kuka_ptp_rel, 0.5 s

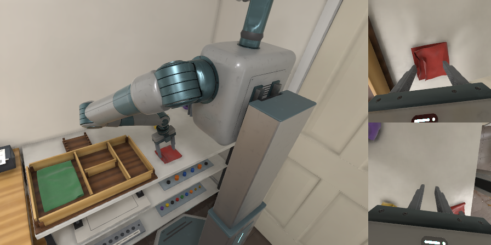R joints 57 43 -78 82 81 -81 -34, 571 -301 108, -22 13 -97, -91 33 25, 34. L joints 55 24 -106 107 48 -62 -86, 398 8 27, -1 -21 -98, -1 -98 21, 85. Torso joints 929. Base. Camera -319 550 855, 62 -56 -56, -60 -79 12

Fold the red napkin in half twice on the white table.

R: PTP_REL {A1 0.01, A2 0.00, A3 0.00, A4 0.05, A5 -0.01, A6 -0.01, A7 0.05}
L: PTP_REL {A1 0.30, A2 -0.94, A3 -0.24, A4 -0.20, A5 0.27, A6 -2.09, A7 1.05}
